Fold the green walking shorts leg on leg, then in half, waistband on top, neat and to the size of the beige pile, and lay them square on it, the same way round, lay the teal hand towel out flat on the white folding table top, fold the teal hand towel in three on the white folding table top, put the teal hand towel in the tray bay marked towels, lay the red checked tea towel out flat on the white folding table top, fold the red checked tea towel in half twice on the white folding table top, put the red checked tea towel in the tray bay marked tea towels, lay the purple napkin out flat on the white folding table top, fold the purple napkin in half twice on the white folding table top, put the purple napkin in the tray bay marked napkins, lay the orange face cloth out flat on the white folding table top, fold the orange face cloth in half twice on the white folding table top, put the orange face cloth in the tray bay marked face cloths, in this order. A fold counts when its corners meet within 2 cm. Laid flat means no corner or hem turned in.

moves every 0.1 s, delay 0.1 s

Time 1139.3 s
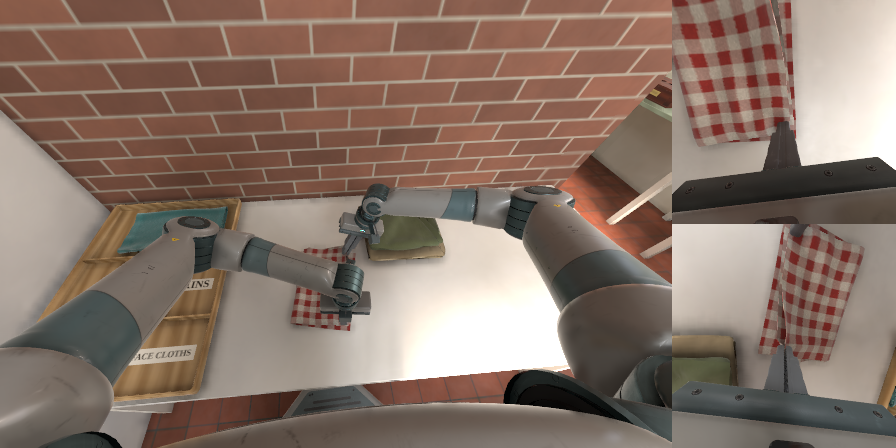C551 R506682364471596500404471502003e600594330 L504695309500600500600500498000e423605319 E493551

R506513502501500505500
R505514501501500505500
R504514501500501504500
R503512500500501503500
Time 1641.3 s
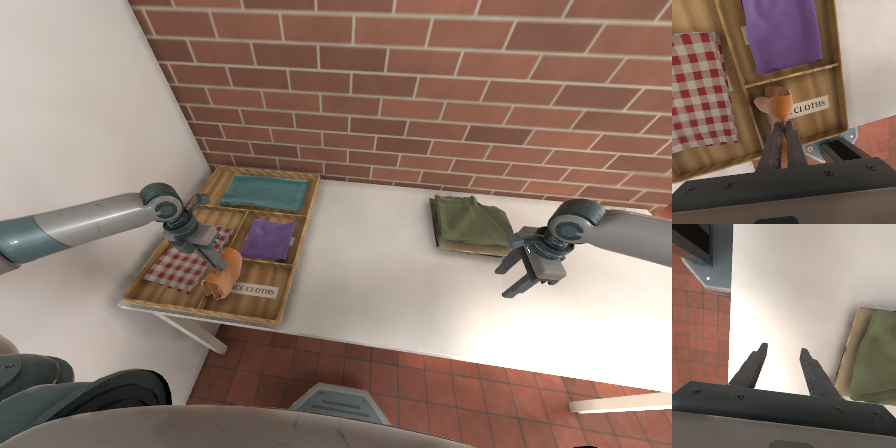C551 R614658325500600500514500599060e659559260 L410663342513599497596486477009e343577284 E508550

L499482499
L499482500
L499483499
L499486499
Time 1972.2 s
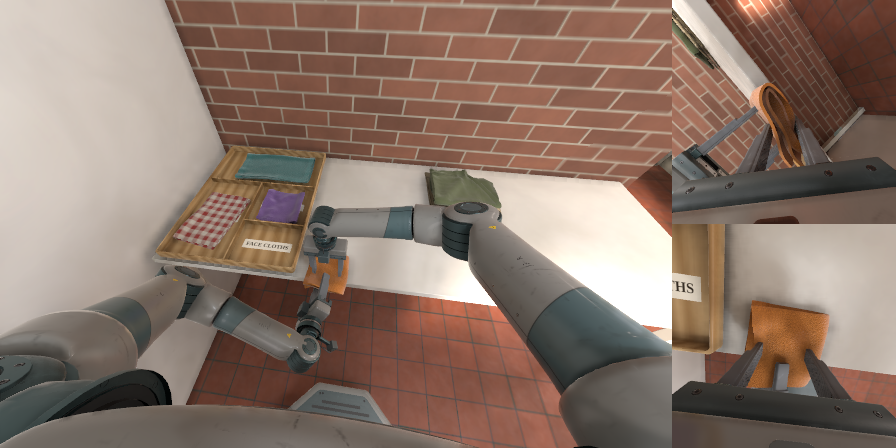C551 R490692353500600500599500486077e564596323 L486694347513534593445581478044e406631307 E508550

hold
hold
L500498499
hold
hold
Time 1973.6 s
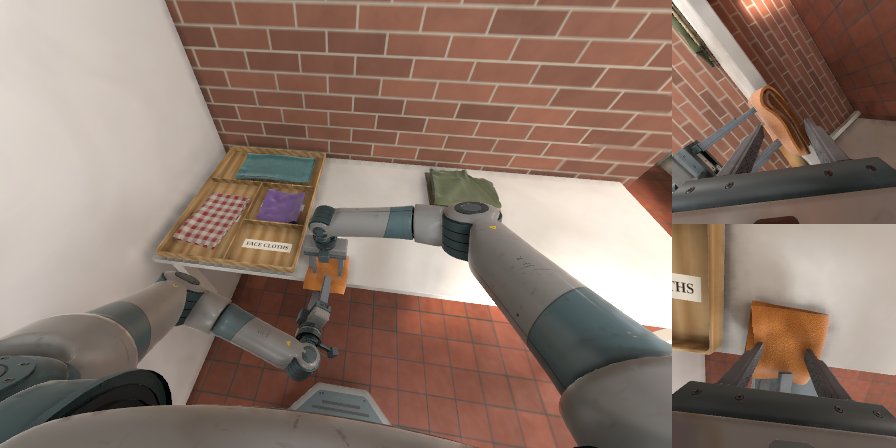C551 R490692353500600500599500486077e564596323 L486696343512535593452584475076e406634304 E508550

R504501511
R504501511
R503502509
R502502506
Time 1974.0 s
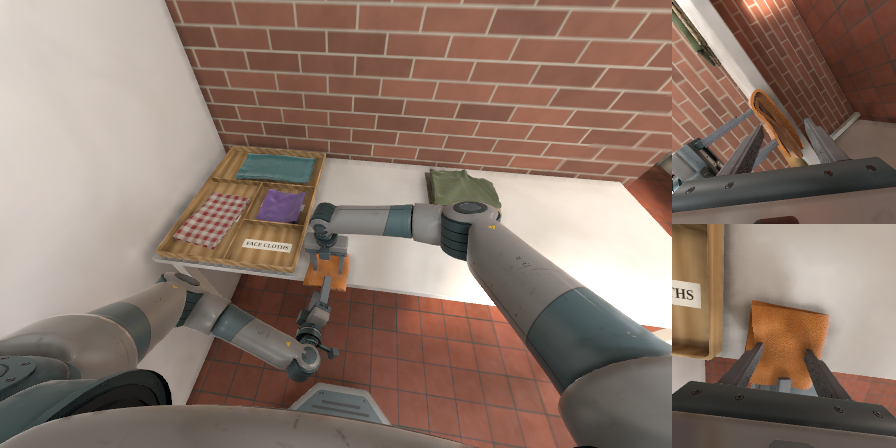C551 R491692356500600499599500486077e564596324 L486696343513534593452584475076e406634304 E508550

hold
hold
hold
hold
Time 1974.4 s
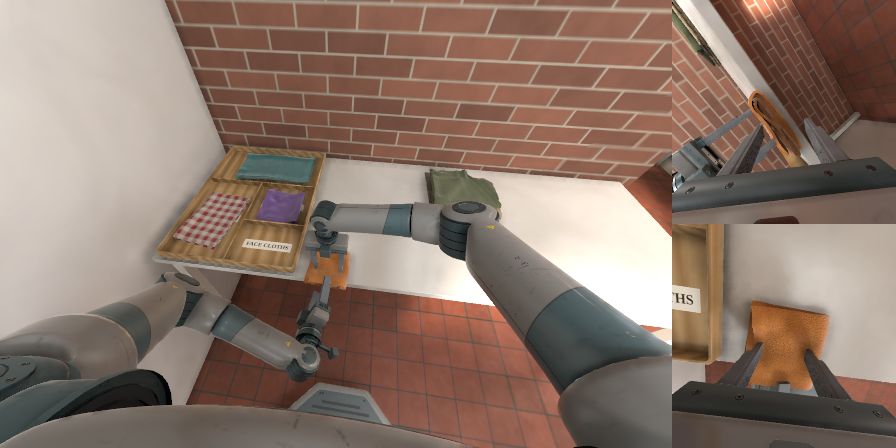C551 R491692358500600499599500486077e563596324 L486696343513534593452584475076e406634304 E508550

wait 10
L502500504500500500505
L502501509500500500503
L503500514
L502500516e502494509
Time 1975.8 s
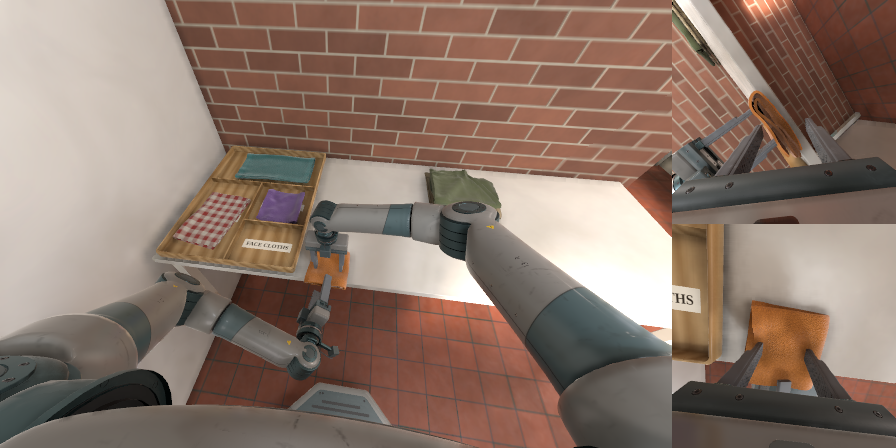C551 R491692358500600500599500486077e563596324 L486696345513534593452584475079e406634304 E508550

L502499514500501501497
L501499509500501502484
L500497504500501504500
L499495500501502506488
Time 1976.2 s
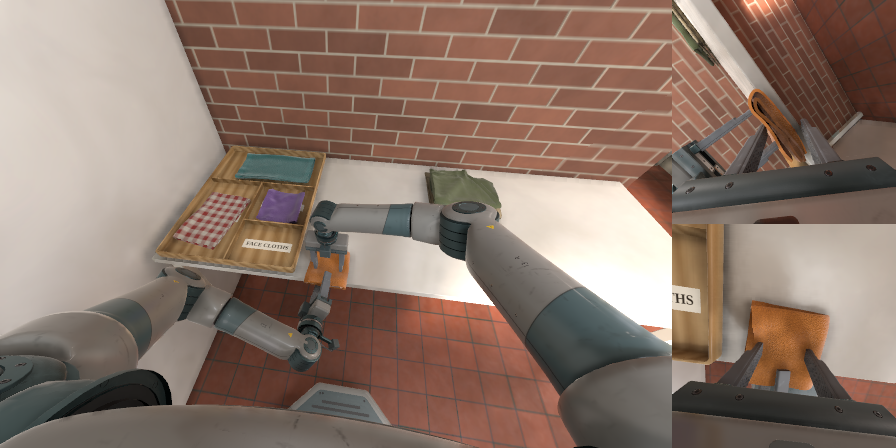C551 R491692358500600499599500486077e563596324 L486696348513535593451584476063e407632306 E508550

L498492498501503507500
L497490498501503507492
L496492497501502506500
L496493497502501505500
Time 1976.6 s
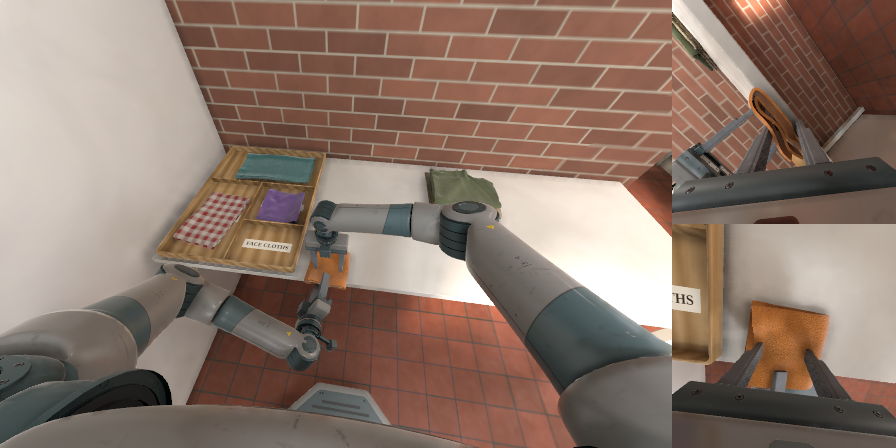C551 R491692358500600500599500486077e563596324 L486694348513535593445581477044e406631307 E508550

hold
L499498497
hold
hold
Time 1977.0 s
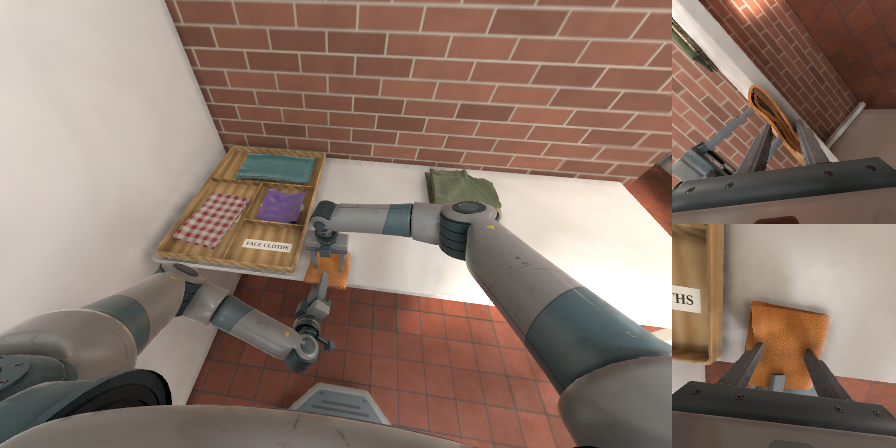C551 R491692358500600500599500486077e563596324 L485693347512534593442579479044e405630308 E508550

hold
L500499499500500500494
L499499499500500500490
L498499499500500500493
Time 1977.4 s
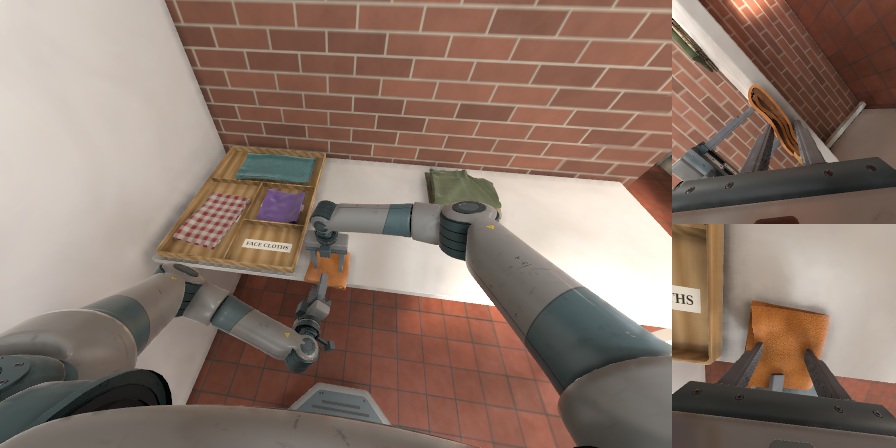C551 R491692358500600500599500486077e563596324 L485693347512534593442579479034e405630308 E508550

L498499499500500500490
L498499498
L498499498500500500495
hold
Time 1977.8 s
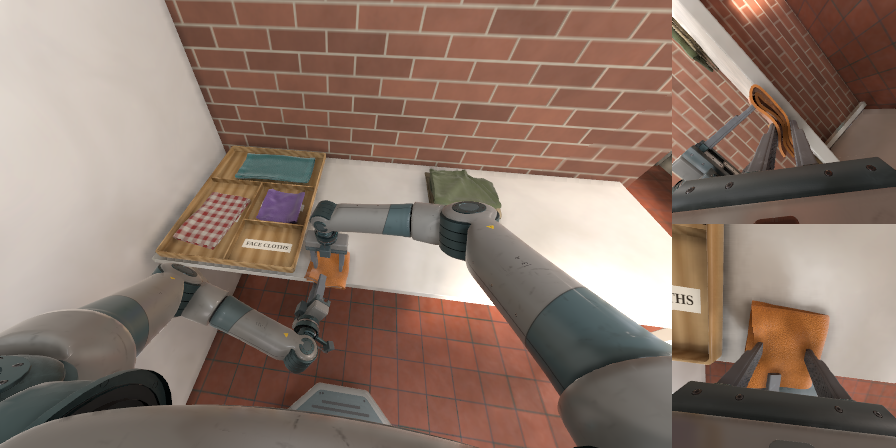C551 R491692358500600500599500486077e563596324 L484693347513534593443579479020e405630308 E508550

hold
hold
L498501499499500501494
hold
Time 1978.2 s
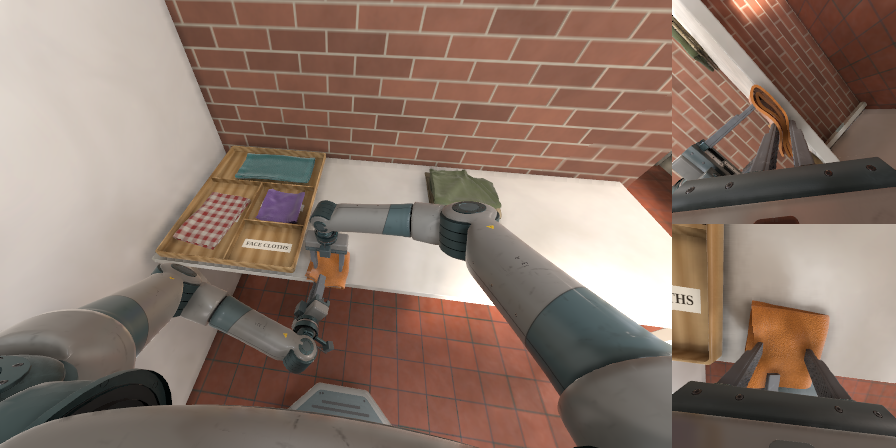C551 R491692358500600500599500486077e563596324 L484692347513534593443579479016e404630308 E508550

hold
hold
L498501498500500501492
L498502498
